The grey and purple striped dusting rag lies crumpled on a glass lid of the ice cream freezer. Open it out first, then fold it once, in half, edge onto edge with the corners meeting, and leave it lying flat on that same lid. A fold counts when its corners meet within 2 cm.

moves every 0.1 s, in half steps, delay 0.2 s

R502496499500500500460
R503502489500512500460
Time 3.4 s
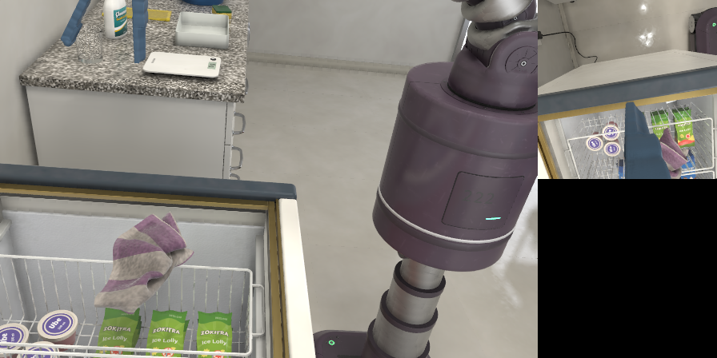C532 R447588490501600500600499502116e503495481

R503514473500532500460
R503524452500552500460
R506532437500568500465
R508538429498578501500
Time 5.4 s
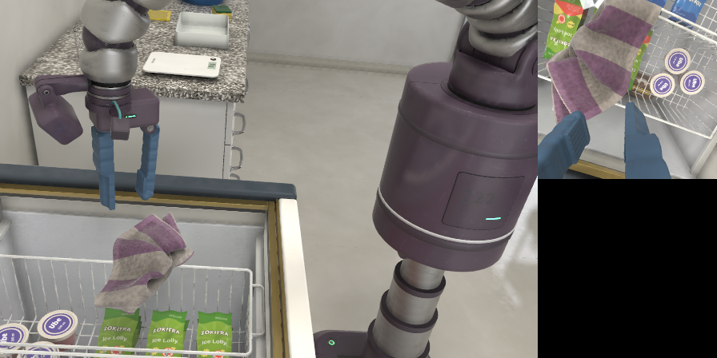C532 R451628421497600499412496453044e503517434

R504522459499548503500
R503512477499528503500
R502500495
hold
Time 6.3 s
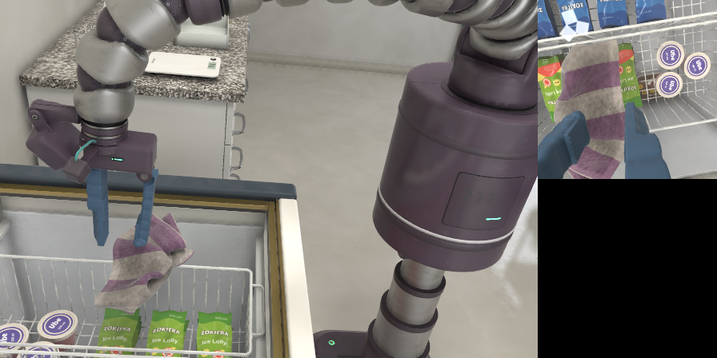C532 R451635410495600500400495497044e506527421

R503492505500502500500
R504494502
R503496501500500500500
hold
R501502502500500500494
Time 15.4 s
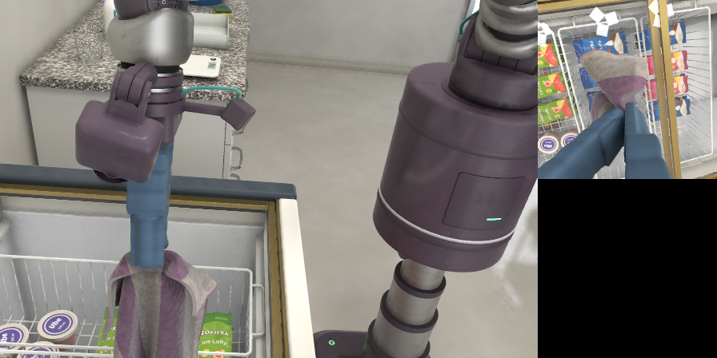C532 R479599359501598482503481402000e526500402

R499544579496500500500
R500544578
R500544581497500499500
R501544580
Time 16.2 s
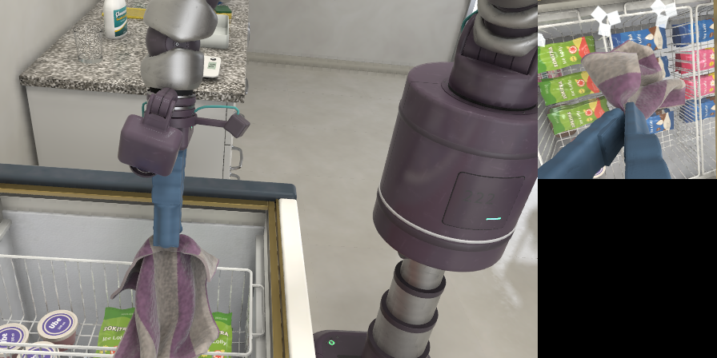C532 R479620393501597476502476403000e519504431

R499544579
R500544581
R500546581
R500546581
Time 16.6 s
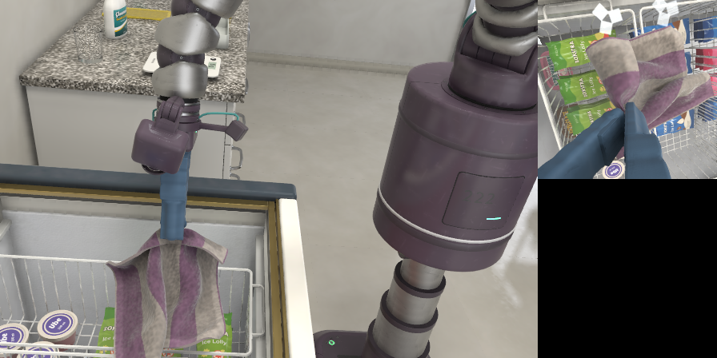C532 R478631410500596474503474404000e516510446

R500546581
R499544579
R499540572e483530539
R500532557e481522531
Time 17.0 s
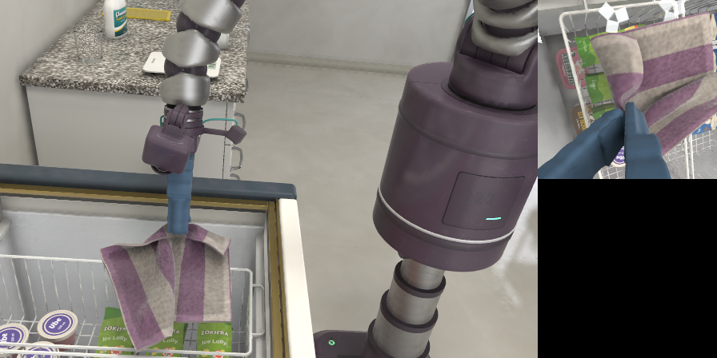C532 R478641427501596473502473404000e514519458

R502522540
R503510521
hold
hold
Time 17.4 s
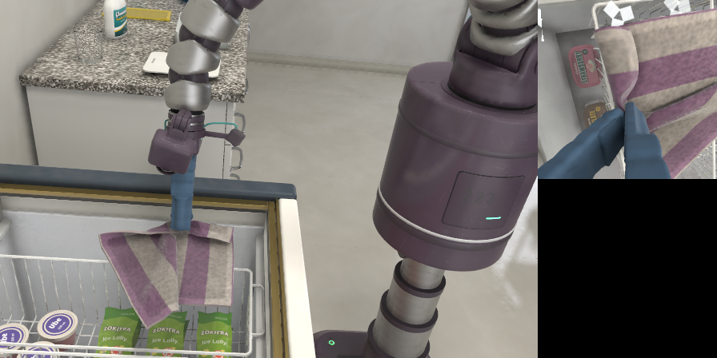C532 R477648438500596474503474404000e512524465

hold
R503496501500498500514
hold
hold
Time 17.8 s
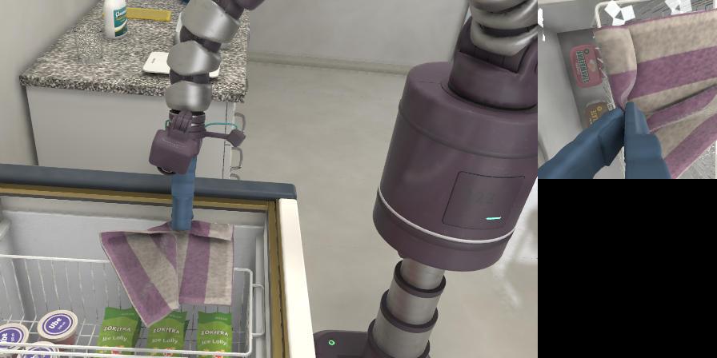C532 R478649439500597474503474403000e512524466

hold
R501484502
R501458502
R507438508504500500500
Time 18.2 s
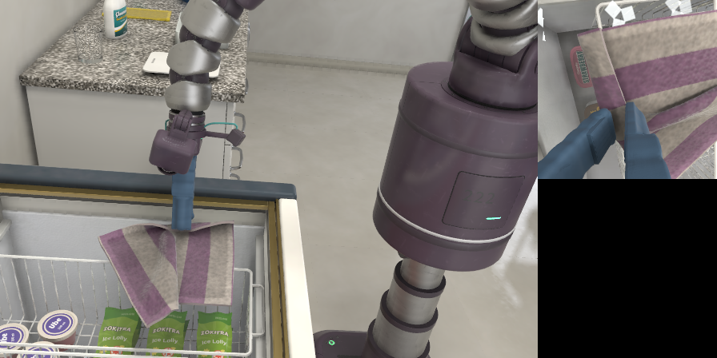C532 R478648439501597474503474403014e512524466

R513430523511500499500
R523434540520500498500
R530450557527500499500
R528464558528500500500
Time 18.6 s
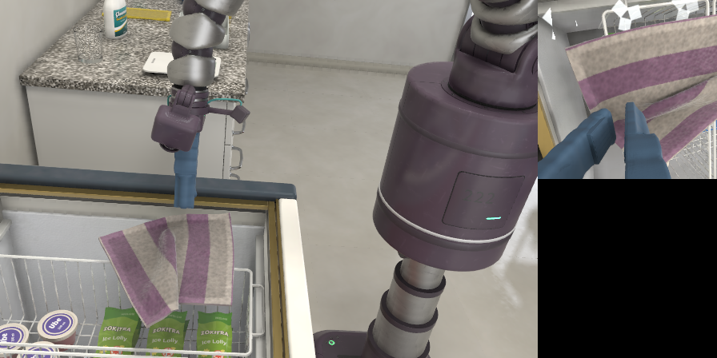C532 R479636442500598480503480402014e514514469

R524476546522500499500
R515484526515500498500
R507492512
hold
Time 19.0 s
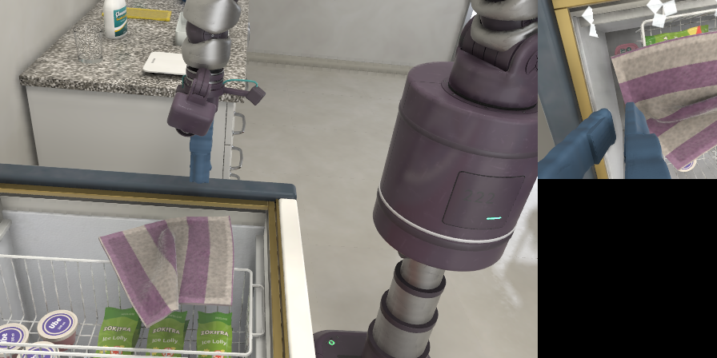C532 R484629453499600498503498400014e517502467

hold
hold
hold
hold
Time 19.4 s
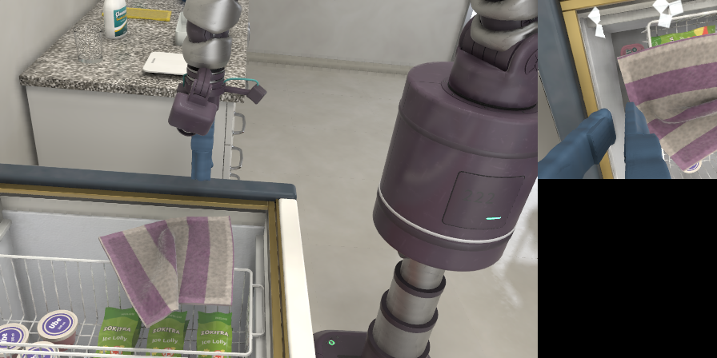C532 R485629453500600500503500400014e517501465

R502496496
hold
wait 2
R506502483500480500497
R511506459500458500500
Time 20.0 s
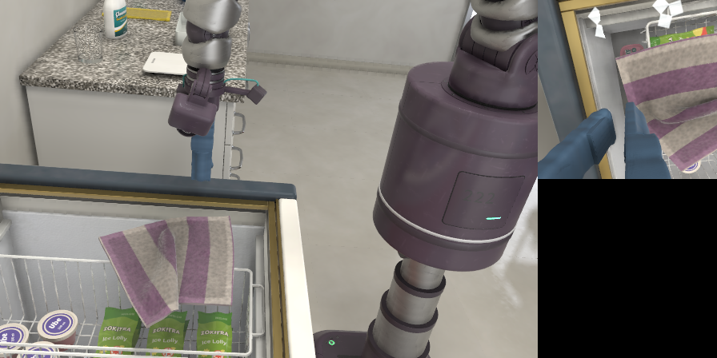C532 R485629453500600500503500400014e517501465

R516510438501438502500
R518512426501424502500
R518514418500416500500
R520514417500416500500
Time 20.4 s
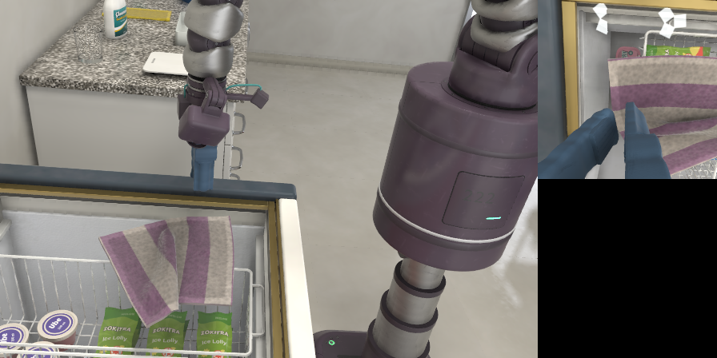C532 R487631445500600500531500405011e517502459

R522516416499414503500
R522516416499414503500
R521518419500416500500
R519522425500420500500
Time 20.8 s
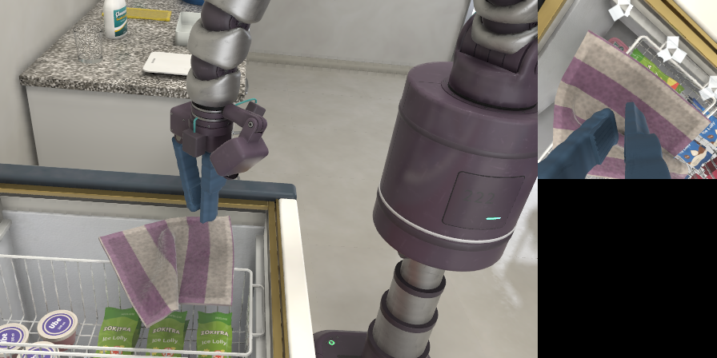C532 R490634427499600501582501443011e518506444

R518534439498434501500
R511544459499454503500
R504550479499476503500
R503550494
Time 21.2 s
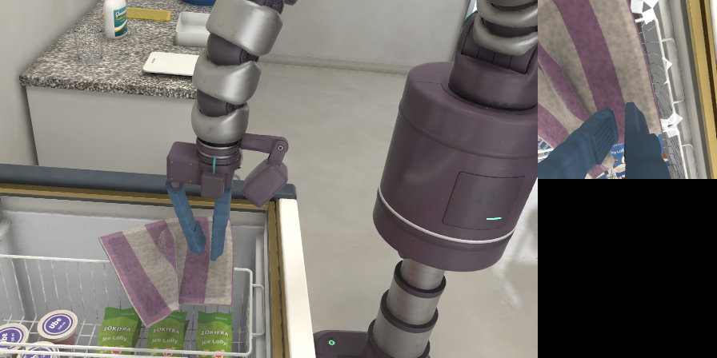C532 R494641410500600501600500499011e520512430

R503540501498500501500
R504528502
R504514502
hold
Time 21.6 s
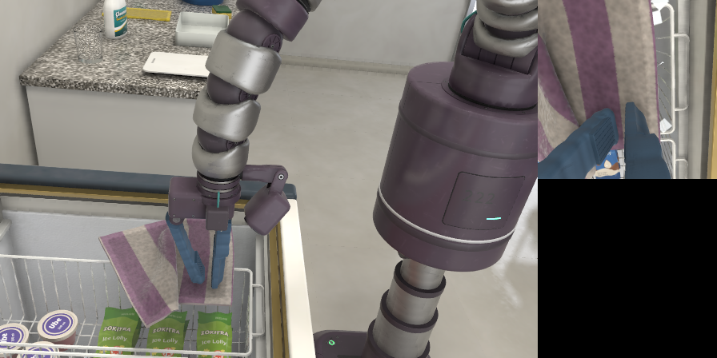C532 R495651407499600501600501510011e520521424

hold
R502504503500500500540
R502504503500500500540
R504504502500500500540
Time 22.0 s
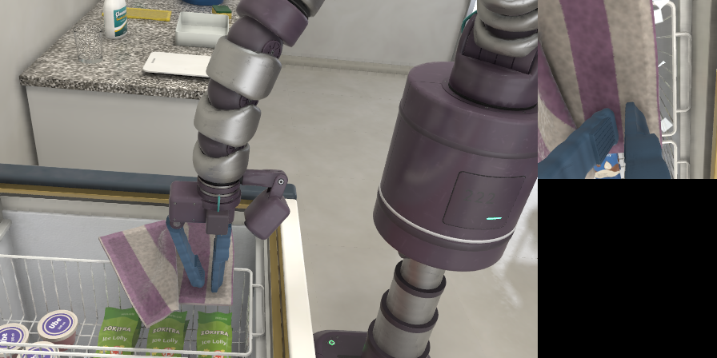C532 R495653407499600500600501509011e520522424

R504504502500500500540
R504504502500500500540
R504504502500502500540
R504504502500502500535
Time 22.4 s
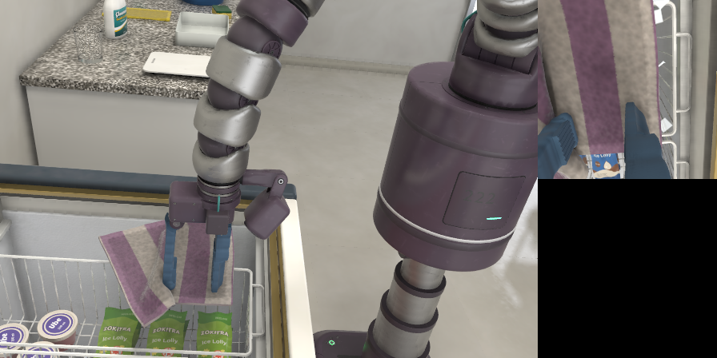C532 R495653407499600500599501510067e520522424

hold
R504502502
R502484503
R505464504
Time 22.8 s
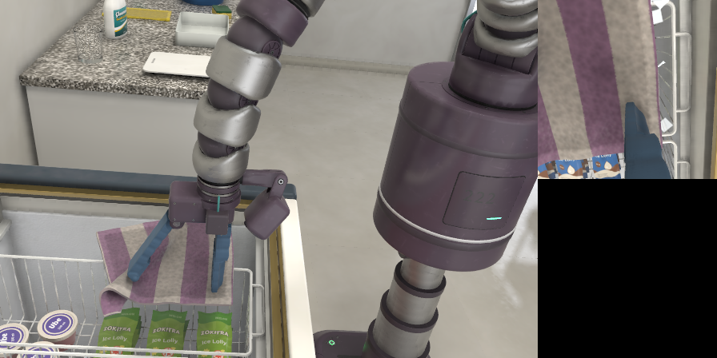C532 R495653407499600500600501509116e520522424

R509442511
R514432520
R526442538
R543460556499500498500
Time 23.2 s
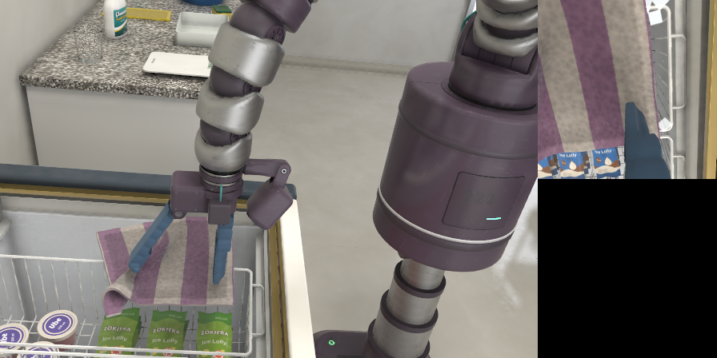C532 R495646408498600501600501509116e521516427

R545470564
R545478564
R535484549
R523488533
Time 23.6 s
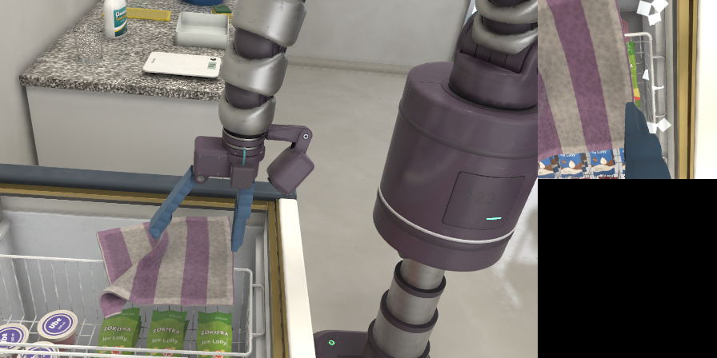C532 R503637418497600500600503510116e523505438

R515492519
hold
hold
hold
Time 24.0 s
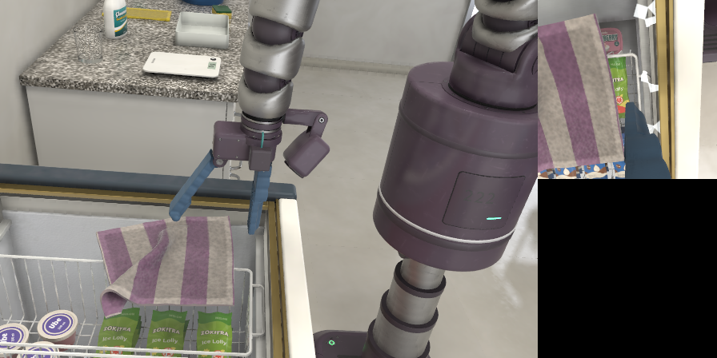C532 R508635425498600500600502509116e525501444

hold
hold
R487498498500518500460
R473500497500540500460
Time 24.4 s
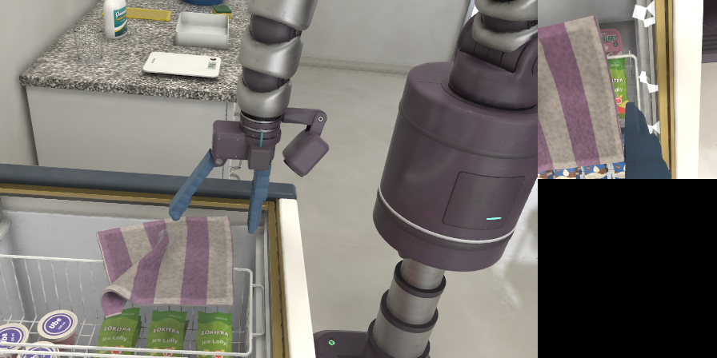C532 R508635426499600500600501509116e525502444

R459500493499560498460
R454500492500572500460
R447500491500578500460
R446500489499580503460
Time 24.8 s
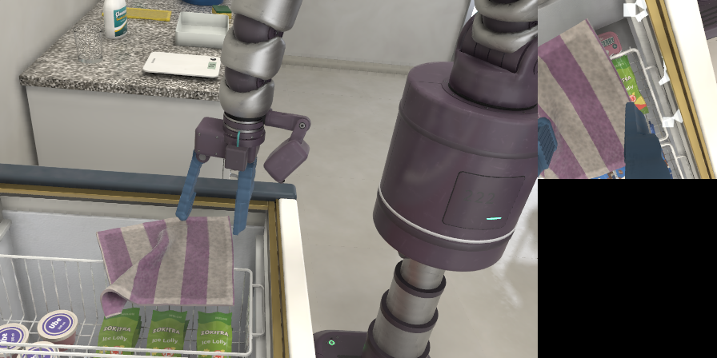C532 R501635424500600500597500475071e522503444

R444500490499582503464
R447502491501582502500
R446502489501580502500
R444500490499580503500
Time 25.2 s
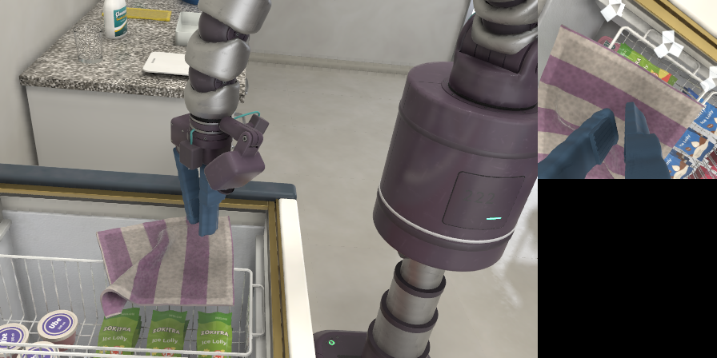C532 R489636422501600500564499423011e518507440

R447502491499582503500
R445500492501580502500
R445498492503580501500e479528471
R446502494503580501500
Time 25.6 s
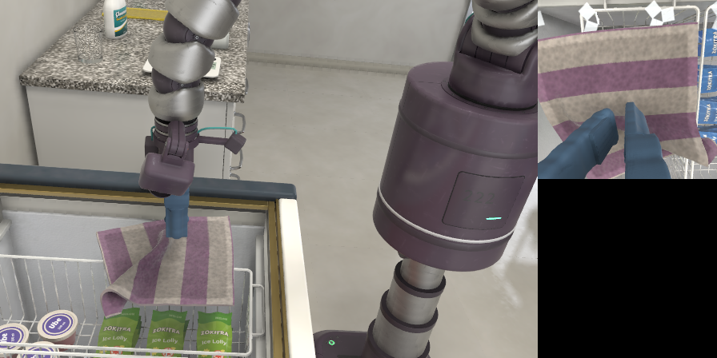C532 R477637419501600500507500400011e513513435

R447502491501580502500
R447502491502582503500
R442506491502582503500e482558471
R445514492502578503500e471556482
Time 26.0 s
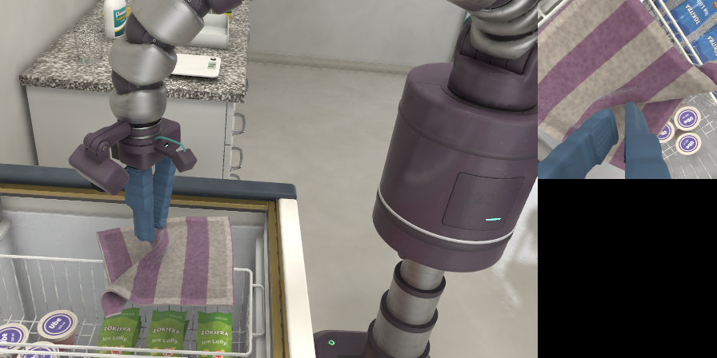C532 R464638417502600500449501414011e509521428

R457528497501562502500e469558494
R470540496499546503500
R488550500499526503500
R496544500
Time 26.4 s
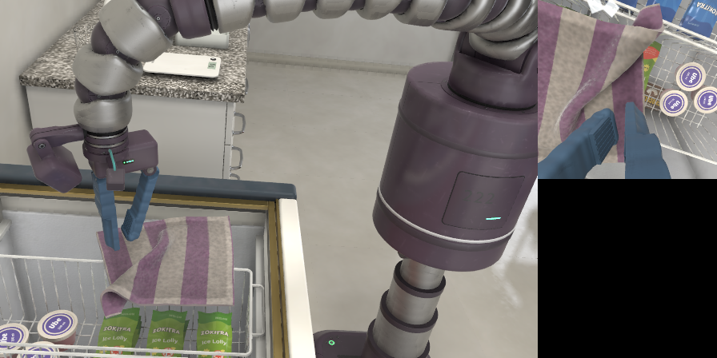C532 R454643415503600501412503452011e503533424

R502538503
R501526502
R502512503
hold
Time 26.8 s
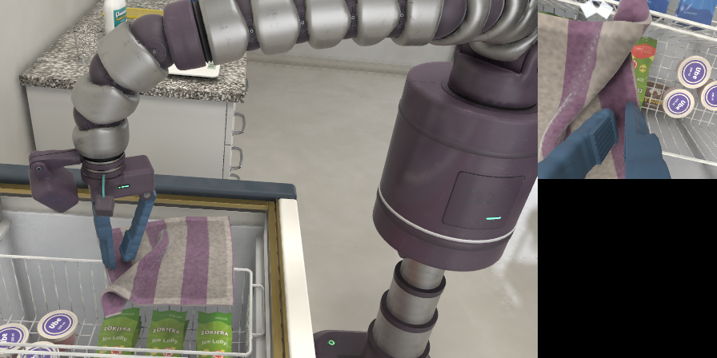C532 R452652415502600501409502459011e502544423

R504504502
hold
R503504505500502500500
R495504512500508500500
R485504522500516500500
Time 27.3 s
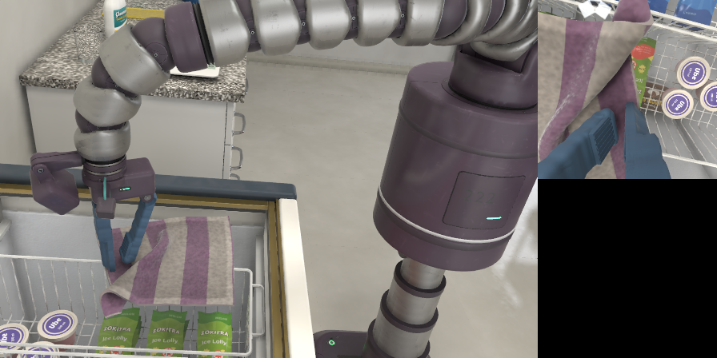C532 R452653415501600501409501459011e502545423

R476504534500526500500
R471504542500534500500e479544535
R467502544500536500500e477538541
R471502542500532500500e475538544
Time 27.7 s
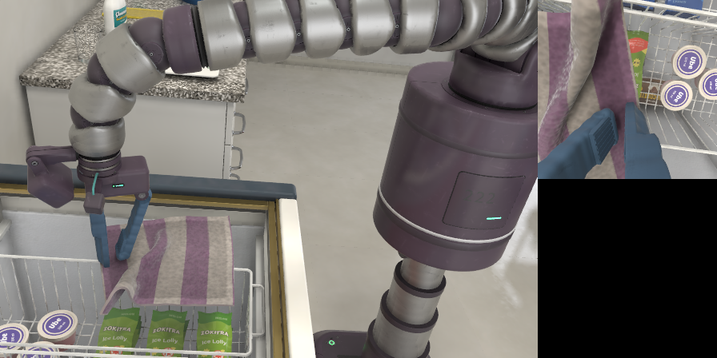C532 R449653418501600500405501470011e501549426

R477502536500526500500e481538540
R487502526498518501500e489534529
R494502515498510501500e495520516
R502502508500504500500e496514509
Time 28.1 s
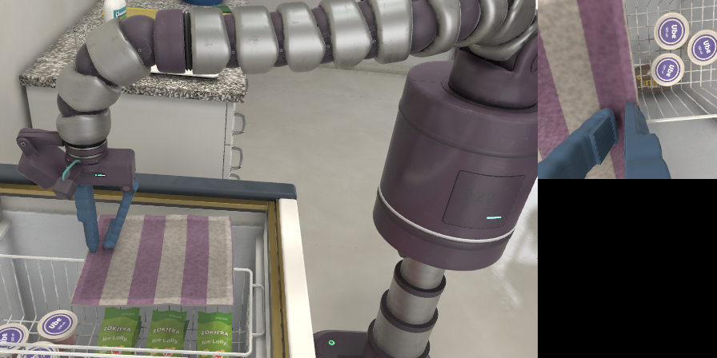C532 R442653426501600500400501493011e496555434

hold
hold
R506502506
R506502506500500500540
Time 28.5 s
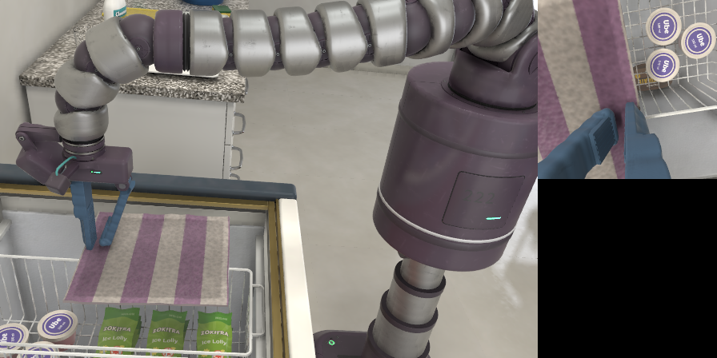C532 R440653427501600500400501497011e495557435

R505502504500500500540
R505502504500500500540
R505502504502500499540
R505502504502500499540
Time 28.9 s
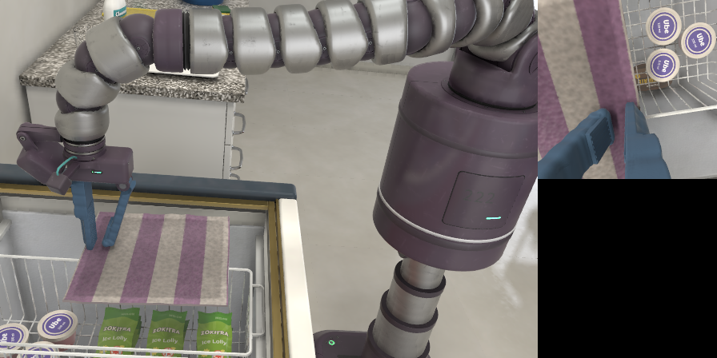C532 R440653427501600499400501497023e495556435

R505504504500500500540
R506502503500500500538
hold
hold
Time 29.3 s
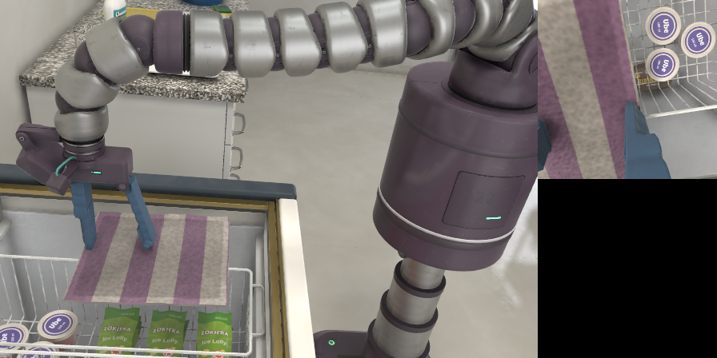C532 R440653427501600500400501498097e495557435

R505502504
R505500504
R505484504e492476507
R506462503
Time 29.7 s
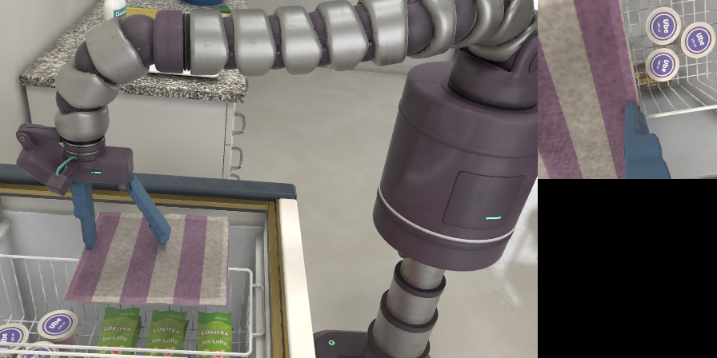C532 R440653427501600500400501498115e496556435

R510436501
R519432501
R532436496
R548450491
